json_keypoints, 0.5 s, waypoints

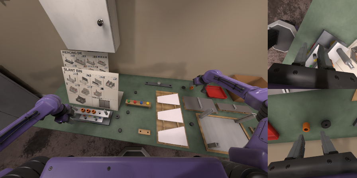R 638 -518 81, 42 -5 -91, 5 100 -3, 44. L 329 396 90, 0 0 -100, 98 21 0, 30. Base. Head 0 52. Camera 125 0 674, 62 0 -79, 0 -100 0
{"right": {"points": [587.6, -512.0, 189.9, 636.3, -550.3, 82.3, 639.7, -486.7, 80.0]}, "left": {"points": [329.6, 396.1, 209.8, 353.5, 400.8, 89.7, 304.9, 390.3, 89.9]}, "base": [0.0, 0.0, 0.000], "head": [0.001, 0.906]}

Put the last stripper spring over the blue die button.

{"right": {"points": [604.3, -534.9, 171.2, 655.7, -574.0, 65.1, 664.3, -510.9, 65.2]}, "left": {"points": [329.6, 394.6, 208.9, 353.8, 399.8, 88.9, 305.1, 389.9, 88.9]}, "head": [0.008, 0.905]}
